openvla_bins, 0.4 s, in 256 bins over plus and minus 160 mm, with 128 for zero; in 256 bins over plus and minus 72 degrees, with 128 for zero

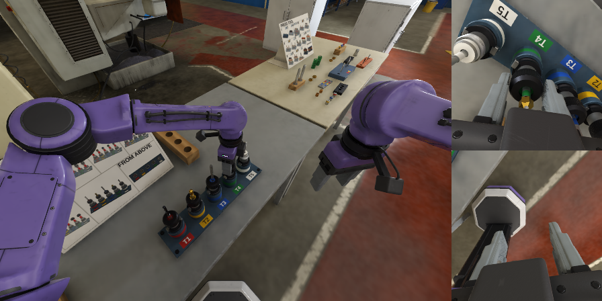R 247 73 428, 0 66 76, 98 -15 13, 59. L 13 51 619, 0 66 75, -31 72 -63, 46. Base. Head 0 49. Camera 1473, 0 -66 -75

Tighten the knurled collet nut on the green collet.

128 128 128 128 128 128 161 128 128 128 128 128 128 105 128 128 128 128 128
